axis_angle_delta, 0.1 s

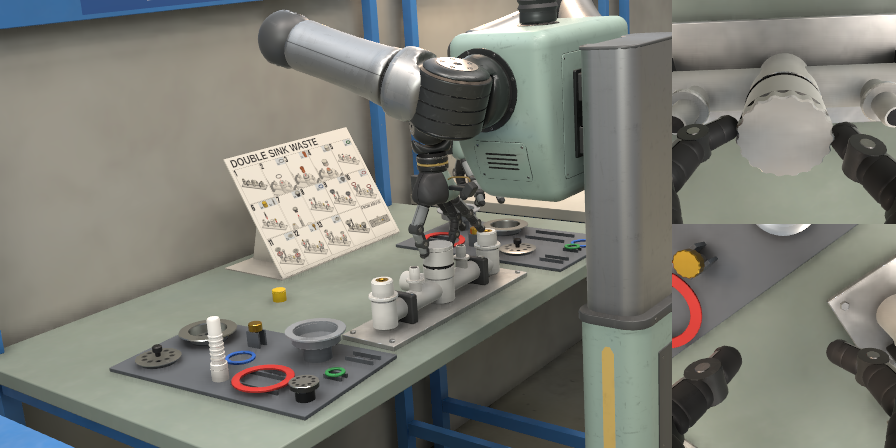R 387 -268 151, 0 0 -100, -85 52 0, 53, tips 0 -36 145, 23 101 131, 0 35 146, -23 103 129. L 287 0 126, 0 0 -100, 11 99 0, 56, tips 0 38 145, 23 -103 129, 0 -36 147, -23 -100 131. Base. Camera -762 1426 641, 65 -71 -25, -75 -66 -9

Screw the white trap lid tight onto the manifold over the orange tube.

right position: 0.0 0.0 0.0; rotation: -0.68 0.73 -0.05 0.1; gripper: 5.4; thumb: 0.0 0.0 0.0; index: 0.0 0.2 -0.2; middle: 0.0 0.0 0.0; ring: 0.0 0.0 0.0
left position: 0.1 0.0 -0.1; rotation: 0.00 -0.01 -1.00 16.2; gripper: 3.8; thumb: 0.0 -1.5 -0.3; index: 0.0 0.6 0.5; middle: 0.0 2.2 -0.5; ring: 0.0 0.4 0.3
base: 0.0 0.0 0.0
